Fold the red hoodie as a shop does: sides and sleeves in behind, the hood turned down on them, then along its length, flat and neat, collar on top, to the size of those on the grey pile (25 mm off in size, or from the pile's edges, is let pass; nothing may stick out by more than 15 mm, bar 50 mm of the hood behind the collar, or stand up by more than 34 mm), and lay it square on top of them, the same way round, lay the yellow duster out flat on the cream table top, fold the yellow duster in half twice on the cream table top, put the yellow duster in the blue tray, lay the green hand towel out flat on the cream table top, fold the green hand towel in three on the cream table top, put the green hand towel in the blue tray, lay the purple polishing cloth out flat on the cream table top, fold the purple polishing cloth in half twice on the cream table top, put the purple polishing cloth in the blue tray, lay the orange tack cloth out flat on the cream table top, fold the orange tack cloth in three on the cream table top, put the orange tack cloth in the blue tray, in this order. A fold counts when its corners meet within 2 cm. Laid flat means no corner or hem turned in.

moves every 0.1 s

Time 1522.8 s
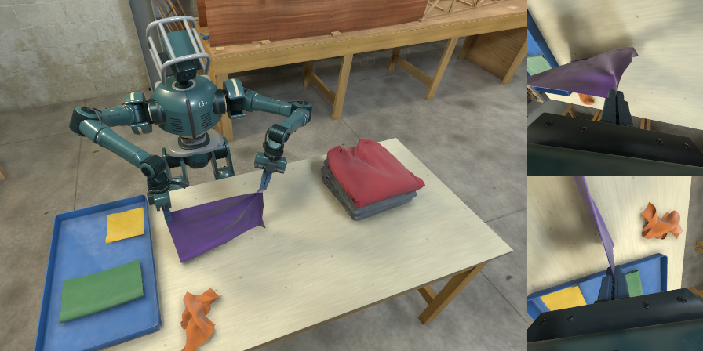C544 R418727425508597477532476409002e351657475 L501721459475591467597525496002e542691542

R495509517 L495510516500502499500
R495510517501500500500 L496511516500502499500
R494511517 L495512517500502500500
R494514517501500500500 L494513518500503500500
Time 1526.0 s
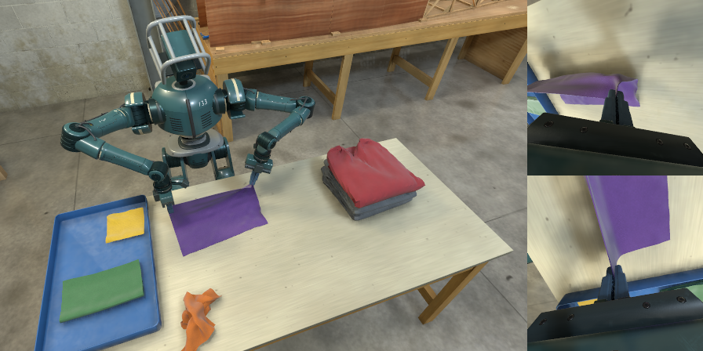C544 R406759460502600496537496407002e338672472 L489752494470594482595530498002e549700565

R506501486505495502500 L503502494505493502500
R506501486505495502500 L504502494505493502500
R506503485505497503500 L505505490503494502500
R506506485505499503500 L505509487502494502500
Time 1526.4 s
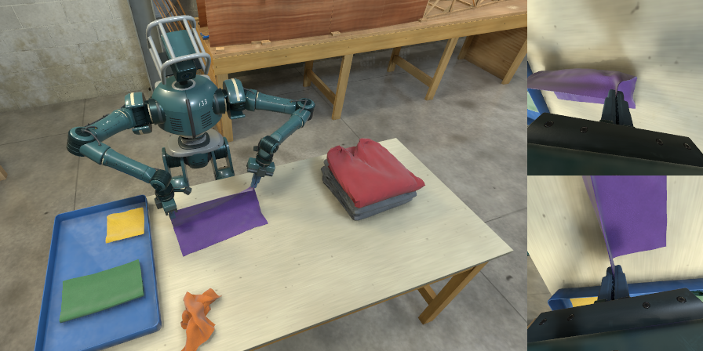C544 R408759454499600503543503410002e344675469 L490753491469594485594533508002e548701562

R506508485505500503500 L506511485501494502500
R506508484506500502500 L506510484501495502500
R507507484506500502500 L506510485501495502500
R507507484505500502500 L505511485501494502500
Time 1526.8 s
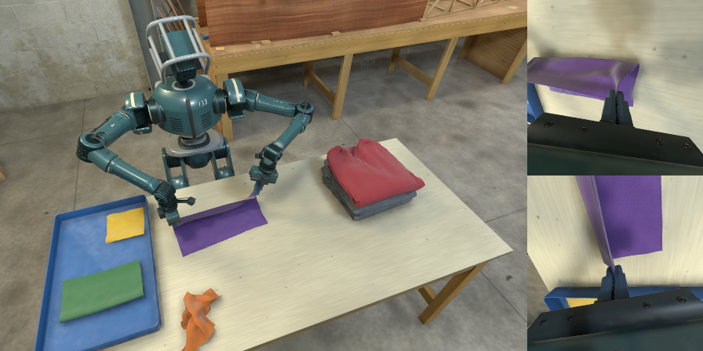C544 R412763446494599513543514411002e351680467 L493758484467593484592536518002e547703558

R506509486504500502500 L506512485501494502500
R505512488504500502500 L506513486501494503500
R505513489504500502500 L506514486501494504500
R505513489504500502500 L505514485500495504500e497504492
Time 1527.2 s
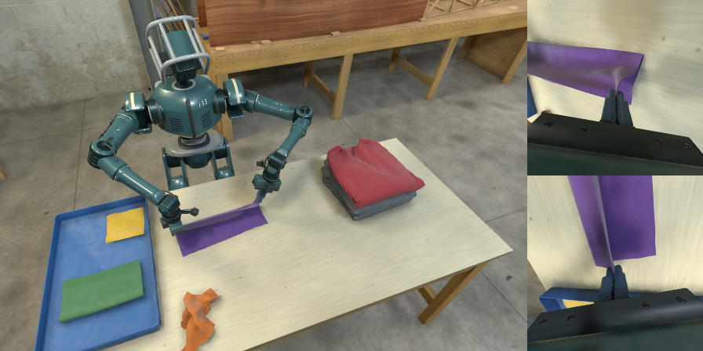C544 R414768441491598520543522412002e359686465 L496764477464592483588540527002e546706555

R505512489504500502500 L505514485501495504500
R505512489503500502500 L506514486501494503500
R505513490503500502500 L506515487500495503500
R504513491 L506514487500495503500
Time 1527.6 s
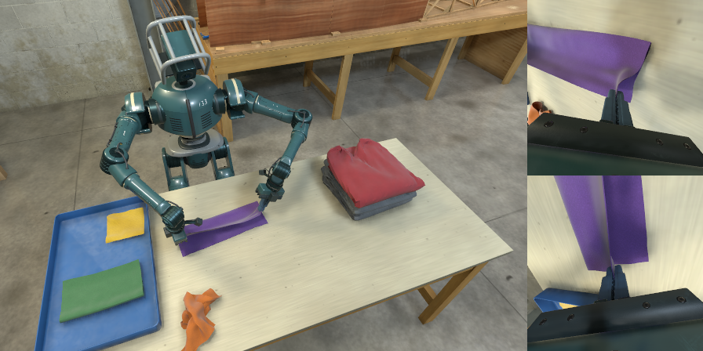C544 R417774436488596525542528414002e368693465 L498771471460590481583544534002e545709551

R503512492502500501500 L505514488501495503500
R503512492502500501500 L504514489501496503500
R503508495 L502509493
L501503498
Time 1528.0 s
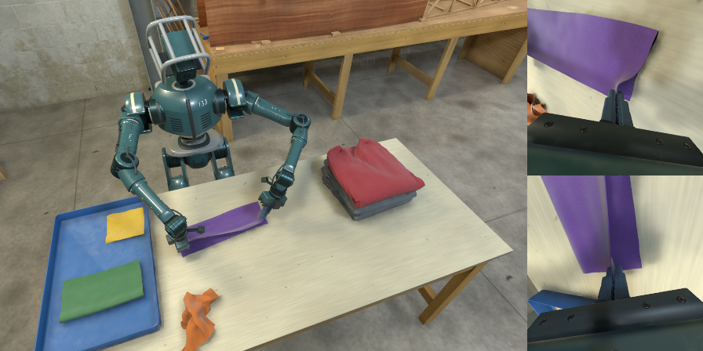C544 R418778433487595528541531414002e374699466 L500776467458588480579547539002e543712548

hold
L500500500500499500500
hold
hold
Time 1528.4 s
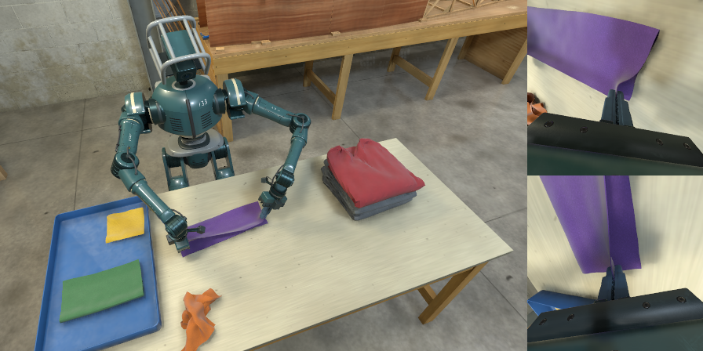C544 R418778433487595527541530414002e374699466 L500776466458588479579547539002e543712548

hold
R501503497502500501500 L500505499499500502500
R502506493503500501500 L499510498498500503500
R503508492503499501500 L498512497498501504500
